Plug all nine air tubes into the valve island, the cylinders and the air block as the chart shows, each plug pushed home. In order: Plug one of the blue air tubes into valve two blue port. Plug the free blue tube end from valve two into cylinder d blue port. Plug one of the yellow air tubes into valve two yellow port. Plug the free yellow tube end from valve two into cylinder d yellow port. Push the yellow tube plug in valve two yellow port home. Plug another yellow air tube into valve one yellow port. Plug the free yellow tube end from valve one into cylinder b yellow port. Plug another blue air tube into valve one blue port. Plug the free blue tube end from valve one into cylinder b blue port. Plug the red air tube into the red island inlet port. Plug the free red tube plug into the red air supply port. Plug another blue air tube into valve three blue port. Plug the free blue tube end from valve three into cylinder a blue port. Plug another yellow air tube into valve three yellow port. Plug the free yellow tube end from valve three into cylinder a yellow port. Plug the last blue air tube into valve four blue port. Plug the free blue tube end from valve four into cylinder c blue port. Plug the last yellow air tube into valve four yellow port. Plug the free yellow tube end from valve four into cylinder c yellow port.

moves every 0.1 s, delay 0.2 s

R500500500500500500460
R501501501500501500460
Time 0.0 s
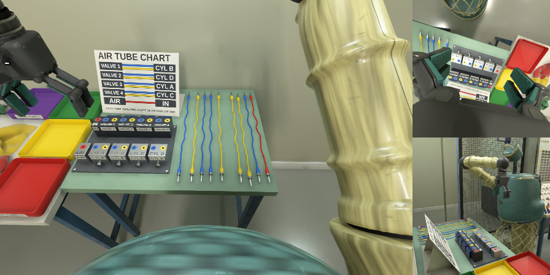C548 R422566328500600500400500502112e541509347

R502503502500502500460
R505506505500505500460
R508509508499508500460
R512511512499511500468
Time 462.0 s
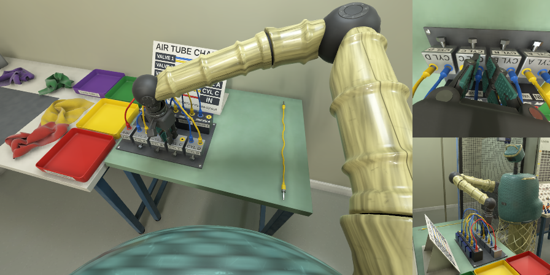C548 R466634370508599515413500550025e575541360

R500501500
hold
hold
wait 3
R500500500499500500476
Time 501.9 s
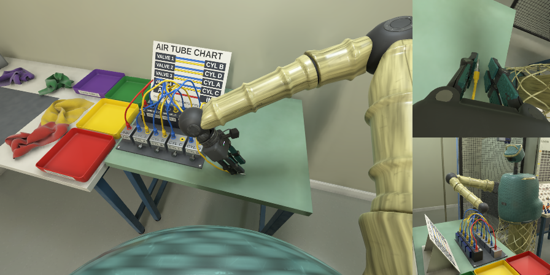C548 R527641341561578487478501402025e601545354

R499500500
R500502501
R500504501
R500505500
R500505500500501499500
R500506500
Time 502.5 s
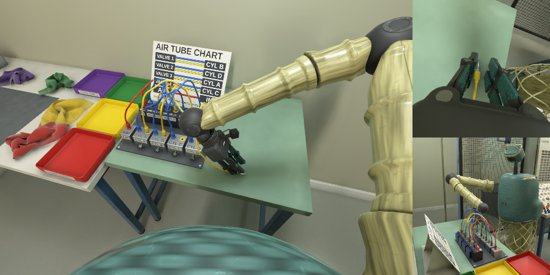C548 R527642341561578487478501402025e601546355

R500506500499500500500
R500506499
R499506499
R498506500
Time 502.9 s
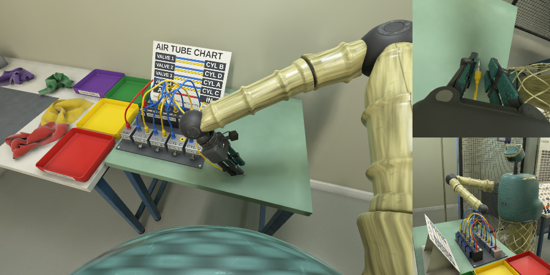C548 R527644341561578486478500403025e600548355

R498505501
R498504501
R499504501
R500503501
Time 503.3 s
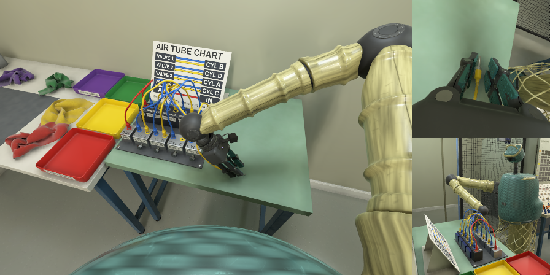C548 R526647341561578486478500403025e599549356

R500502500
hold
hold
hold
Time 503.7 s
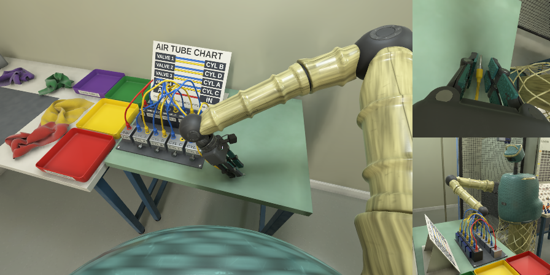C548 R526648342561578486478500403025e598550356

R500499500500500500474
hold
hold
hold
R499500500
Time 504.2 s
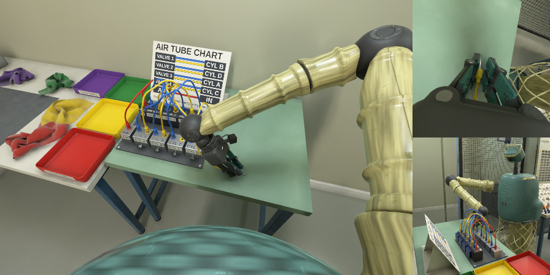C548 R526648342561578486478500403013e599550356

hold
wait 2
R500496499
R499492499
R498485499500500499500
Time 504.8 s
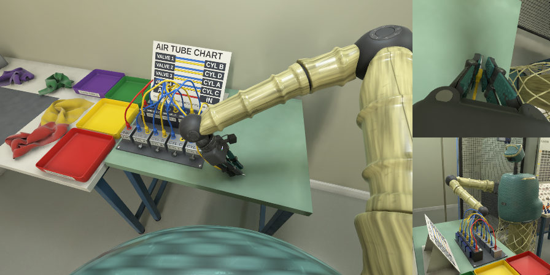C548 R526648342561578486478500403013e598550356

R497478499500500498500e491473497
R495473498e486460495
R494469499499501498500
R493468500499503498500
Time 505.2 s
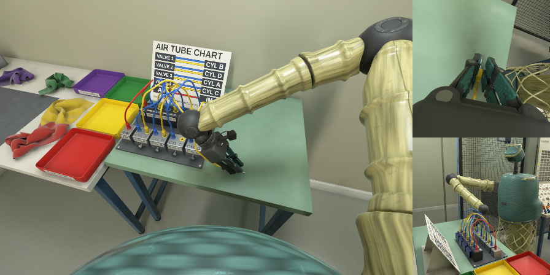C548 R525642341562577486478500403013e597544355

R493469500499505498500
R494468500499507498500
R495468500499509497500
R493468500499510497500
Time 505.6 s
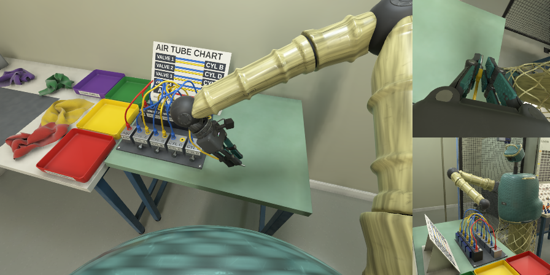C548 R523629341563576483474500403013e594533353

R491468501499511498500
R490468501499512498500
R491469501499513498500
R491470501499513499500
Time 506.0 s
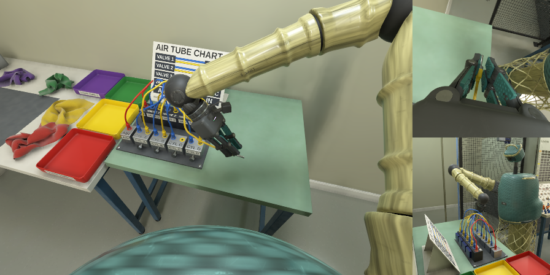C548 R520615341562573473460500408013e594525350

R490470501500514500500
R489471501500514500500
R488471501500515500500
R486472502500515501500
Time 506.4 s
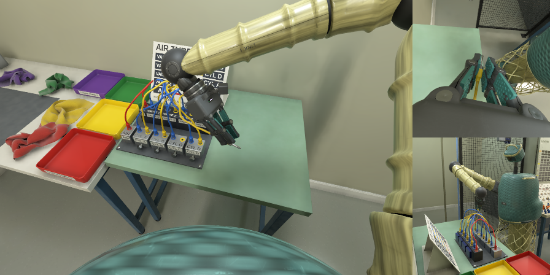C548 R515601341556572460442500418013e594518347

R484473502501515501500
R483474502501516501500
R482476501501516501500
R483478503502515501500e499486491
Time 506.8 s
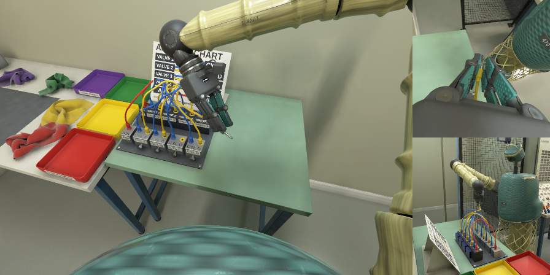C548 R509589342545573449426500433013e595512343

R485481504502515501500
R485484504503515502500
R484487506503515502500e505499498
R485491505503515501500
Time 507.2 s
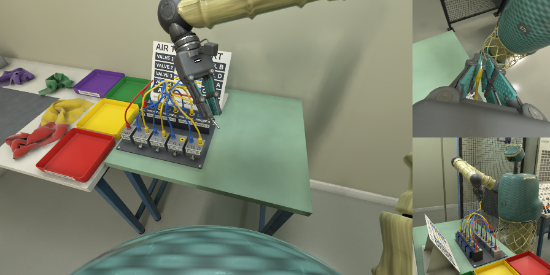C548 R502579343532575442412500452013e595506340

R485494504503515501500
R485496504504515502500
R486498504505515502500
R486500504506515501500
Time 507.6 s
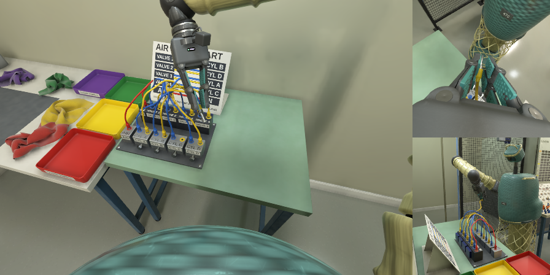C548 R495575345517578440404501473013e596505338

R485500503507514501500
R484500502507514501500
R485500502508514500500
R486501502509513500500
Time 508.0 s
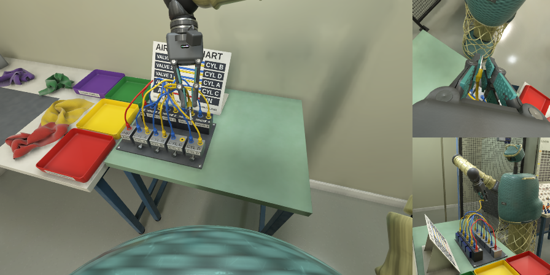C548 R489574347503584445400500495013e597502336

R485501502509512499500
R485501500509512499500e492479486
R485502500510512498500
R486503499511511498500
